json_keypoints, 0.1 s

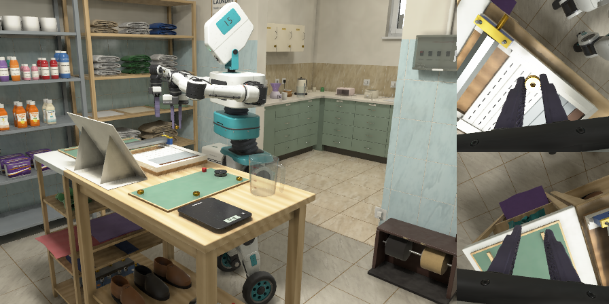R 378 -360 178, 0 -1 -100, 19 98 -1, 38. L 357 -64 160, 0 1 -100, -92 39 1, 23. Base. Camera 986 1865 572, -42 -87 -26, -90 43 1
{"right": {"points": [378.1, -359.5, 297.6, 373.0, -388.8, 177.8, 383.9, -331.9, 177.4]}, "left": {"points": [357.3, -65.4, 280.1, 337.3, -55.1, 160.2, 377.1, -72.2, 160.0]}, "base": [0.0, 0.0, 0.000]}

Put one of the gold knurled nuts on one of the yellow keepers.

{"right": {"points": [378.1, -359.5, 297.3, 373.1, -388.6, 177.4, 383.9, -331.7, 177.1]}, "left": {"points": [364.6, -111.7, 281.9, 350.3, -105.5, 161.7, 381.6, -117.6, 162.1]}}
